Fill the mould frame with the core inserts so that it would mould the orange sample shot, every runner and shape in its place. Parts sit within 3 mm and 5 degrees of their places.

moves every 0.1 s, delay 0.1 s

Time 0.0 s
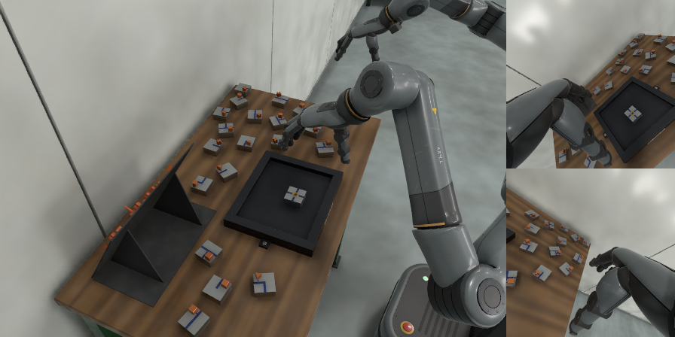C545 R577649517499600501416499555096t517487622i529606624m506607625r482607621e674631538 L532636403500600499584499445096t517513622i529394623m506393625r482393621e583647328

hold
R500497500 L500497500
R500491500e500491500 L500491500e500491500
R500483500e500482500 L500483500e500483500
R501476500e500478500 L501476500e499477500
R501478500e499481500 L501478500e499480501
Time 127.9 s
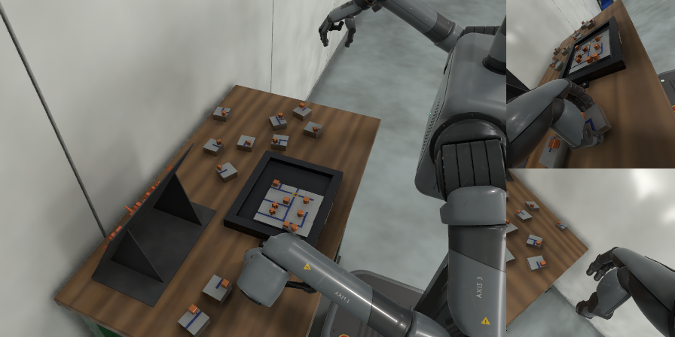C545 R568655558499600500403499523053t517512624i527581625m506581624r487540567e664649519 L504703364499600499506499400041t516483623i526425625m506425624r487459564e585664309

Li498522494r500500497
Lr500500497
L500498500r500500497
L500496500
L500488501500501500500t505458485r500499497
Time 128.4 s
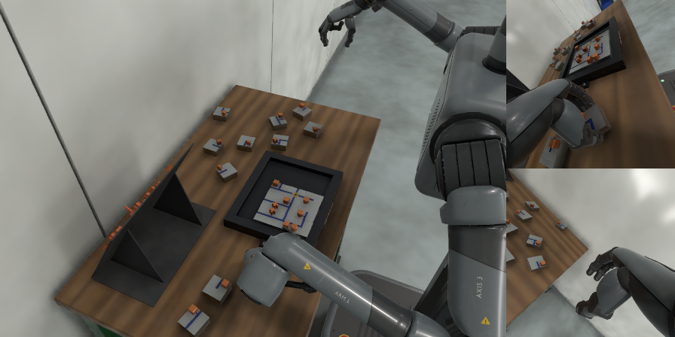C545 R568655558499600500403499523053t517512624i527581625m506581624r487540567e664649519 L504702364499600499506499400041t516483624i526426625m506425624r487459559e585664309

L501479503500503500500
L505469509500509500500
L508462515500515500500r500499499e478496498
L511465523500523500500
L514473529500530500500
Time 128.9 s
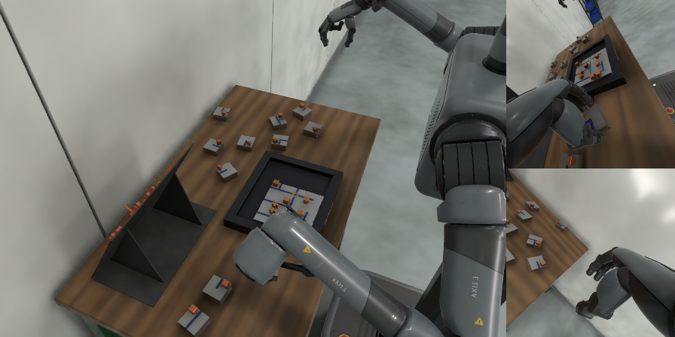C545 R568655558499600500403499523053t517512624i527581625m506581624r487540567e664649519 L506689369499600499490499401041t516483624i526426625m506425625r487458557e579662308

L516483532500534499500
L516489534500536499500e456488505
L516492535500537500500e452480506
L515493535500537500500e449476509
L514494536501536500500e449477516
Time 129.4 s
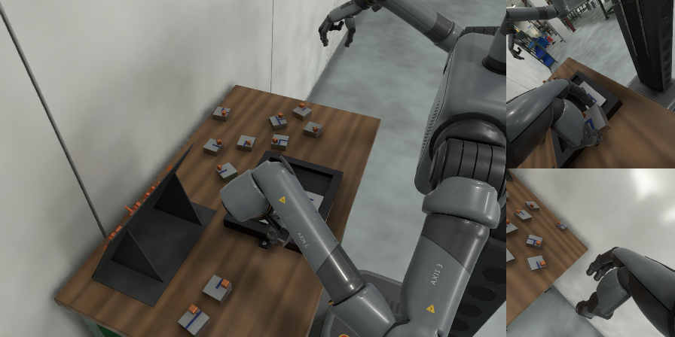C545 R568655558499600500403499523053t517512624i527581625m506581624r487540567e664649519 L515682389499600499427499432041t516483624i526426625m506425625r486458557e551653311

L514494537501536500500e448477524
L514494537501536500500e449477531
L513495538501536499500e452479539
L514495539501536499500e455480546
L515496540500535500500e460480551
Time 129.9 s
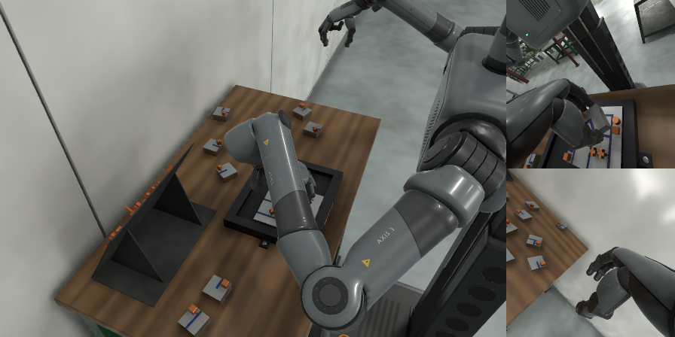C545 R568655558499600500403499523053t517512624i527581625m506581624r487540567e664649519 L522680410500600500400500494041t516483624i526426625m506425625r486458557e525642329

L517497541501535501500e466480556
L519499543501535500500e471478561
L523503544501529500500e478478561
L526507543501520500500e486480557
L522511529501505500500e493484534
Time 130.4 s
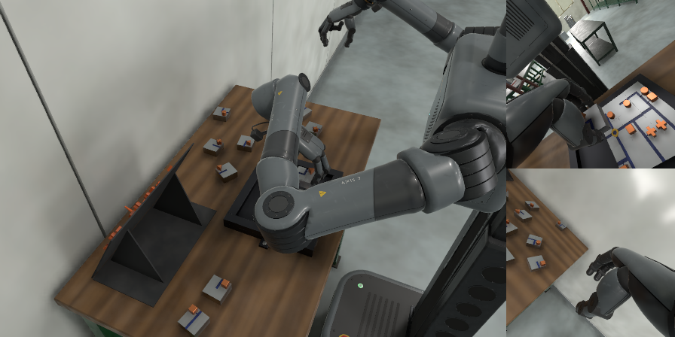C545 R568655558499600500403499523053t517512624i527581625m506581624r487540567e664649519 L532681431500600500411500545041t516483624i526426625m506425625r486458557e512633355

L514514511501493501500e498494507
L506513501501491500500t507458485
R500498498501500500500 L502509499501495500500
L500503500
hold
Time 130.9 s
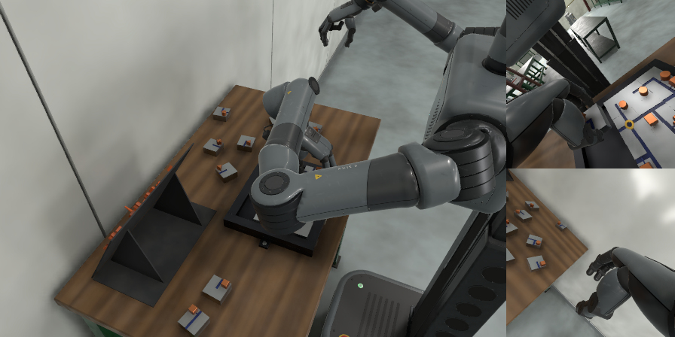C545 R568655558499600501403499523053t517512624i527581625m506581624r487540567e664649519 L537688436500600501409499541041t518483624i526425625m506426625r486458557e511631363

hold
hold
L500499499
hold
L500501499
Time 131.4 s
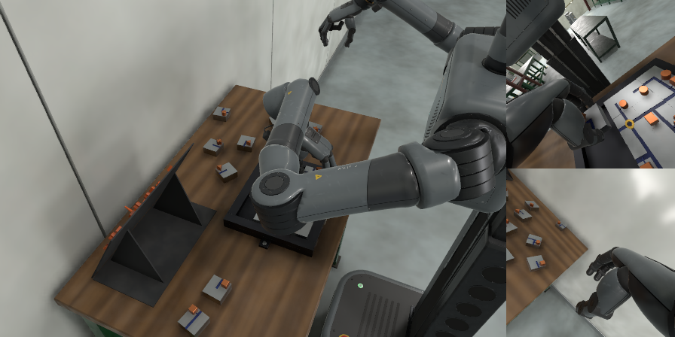C545 R568655558499600501403499523053t517512624i527581625m506581624r487540567e664649519 L537688437500600501409499541041t518483624i526425625m506426625r486458557e511631363

L500504499501501499500
L500509498501502499500
L500514498
L500516499
L500515500
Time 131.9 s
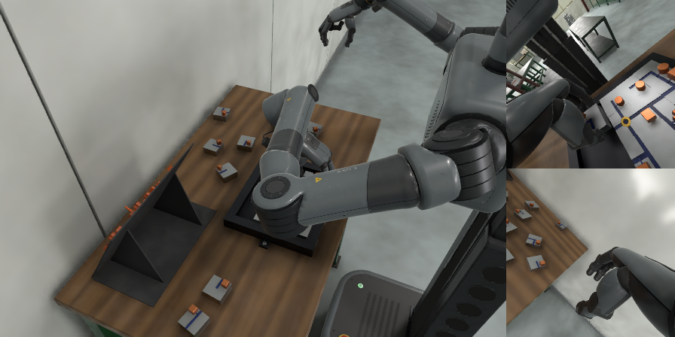C545 R568655558499600501403499523053t517512624i527581625m506581624r487540567e664649519 L537695436500600502409500542041t518483624i526425625m506426625r486458557e511634362

L501512500
L500509498t504458485
L499504497
L499501498
hold
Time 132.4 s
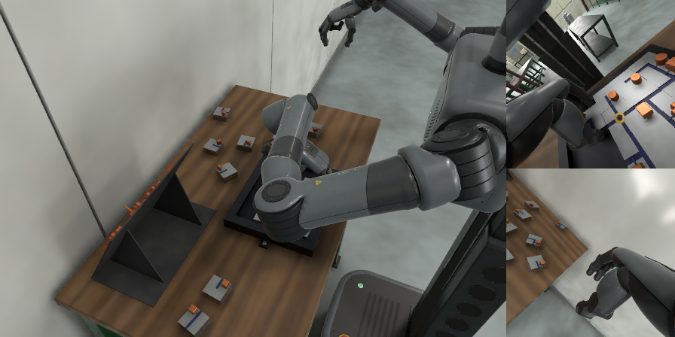C545 R569655558499600501403499523053t517512624i527581625m506581624r487540567e664649519 L537699436500600502409499542041t517483624i526425625m506425625r486458557e512636362

hold
Lt502478495i499511498m500511497
Lt500501500i500501500m500501500
Li500499500m500499500
L499499500499500498500t500501500i500498500m500498500
L498496502495500490500t500501500i500498500m500498500
L498494505490500481500t500502500i500498500m500498500
L498493505488501476500t500506500i501494500m500494500r500501504e503503528
